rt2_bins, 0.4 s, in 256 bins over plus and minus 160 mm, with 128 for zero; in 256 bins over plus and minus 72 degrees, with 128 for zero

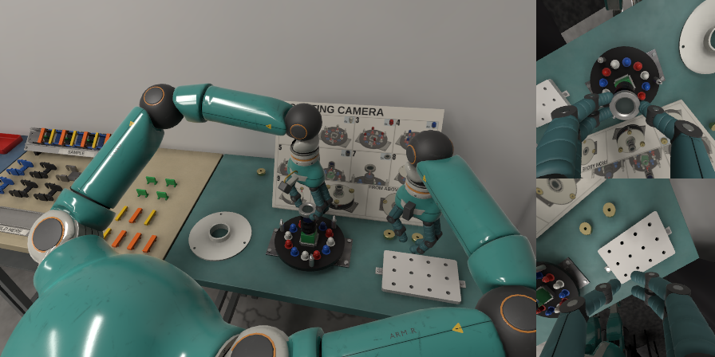R 513 -300 136, 0 0 -100, -18 -98 0, 13, tips 0 -15 146, 12 15 146, -12 15 147. L 482 -69 147, 1 0 -100, 15 99 0, 33, tips 0 26 145, 12 -24 146, -12 -24 146. Base. Camera -59 -406 789, 59 48 -65, 57 -82 -9

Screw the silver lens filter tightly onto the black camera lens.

0 128 128 128 128 128 128 228 128 128 128 128 128 128 128 128 128 128 128 118 128 128 128 219 128 128 128 128 128 128 128 128 128 128 128 128
